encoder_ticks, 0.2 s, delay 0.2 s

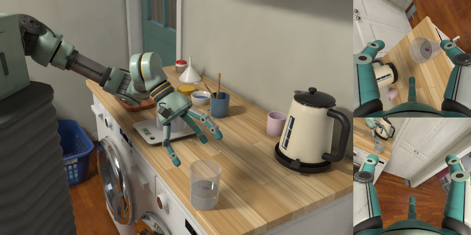R joints -49 52 91 137 -78 62 -131, 303 -401 391, 87 46 -17, 49 -86 16, 142, tips 0 -82 147, 71 41 147, -71 41 147. L joints 54 21 -43 107 68 -112 128, 626 84 169, 66 -20 -73, -63 -68 -38, 126, tips 0 72 147, 61 -35 147, -61 -35 147. Torso joints 443. Camera 784 -641 624, -26 85 -45, 96 29 0
1493,2639,3088,3609,1158,2757,555,142,0,-82,147,71,41,147,-71,41,147,2662,2284,1560,3263,2823,770,3503,126,0,72,147,61,-35,147,-61,-35,147,443

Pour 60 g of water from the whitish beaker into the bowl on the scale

1493,2639,3089,3610,1158,2757,556,142,0,-82,147,71,41,147,-71,41,147,2754,2238,1540,3099,3018,674,3499,130,0,73,147,63,-37,147,-63,-37,147,443
